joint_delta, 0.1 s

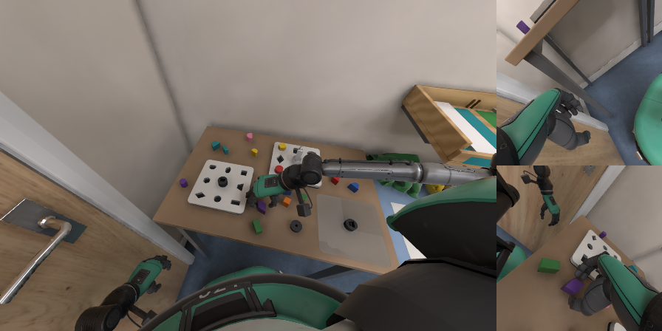R joints 47 73 -78 126 68 -36 -15, 328 -149 833, 0 0 -100, 40 91 0, 40, tips 15 19 124, 24 74 125, 6 75 125, -10 40 66, -22 39 59. L joints -36 32 -7 108 34 -27 -20, 245 238 644, 0 1 -100, -88 47 1, 40, tips 15 -19 125, 21 -74 125, 4 -74 125, -12 -75 122, -27 -77 109. Torso joints 302. Base. Camera 105 -22 1352, 60 -19 -78, -28 -96 2

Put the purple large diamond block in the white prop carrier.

R500500500500500500500493t500506500i500495500m500494500r500500500l500500499 Lt501500499i500500500m500499500r500500500l500500500
